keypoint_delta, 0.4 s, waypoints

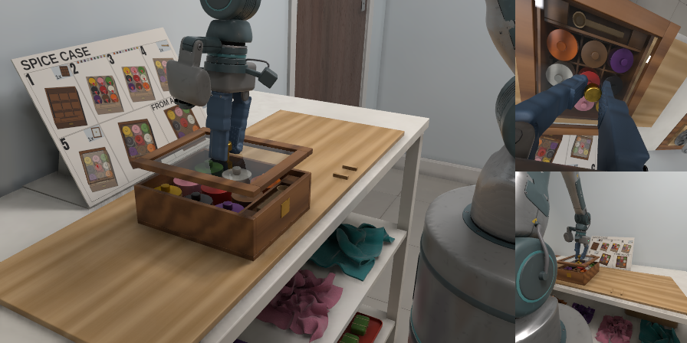R -62 331 825, -8 98 -15, -52 -17 -84, 23. Base. Camera 1270, 0 41 91, 100 0 0

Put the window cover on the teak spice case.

R500501499493498488507502512 B500500500
